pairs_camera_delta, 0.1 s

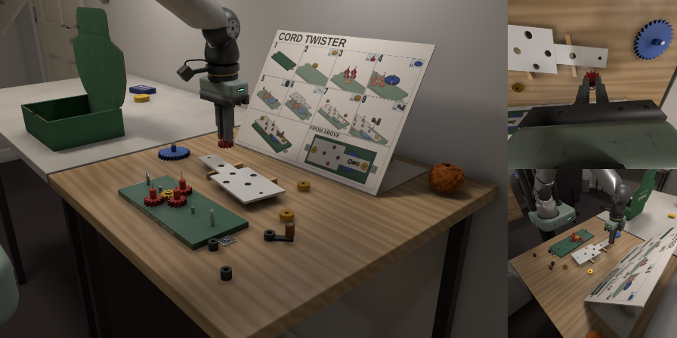R -62 -76 1006, 2 92 38, -66 -28 70, 11. Camera 383, -2 -92 -38

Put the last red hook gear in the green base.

position x=-29 y=+15 z=-38 rotation rx=-0.4 ry=-1.9 rz=-0.6 grip=-11
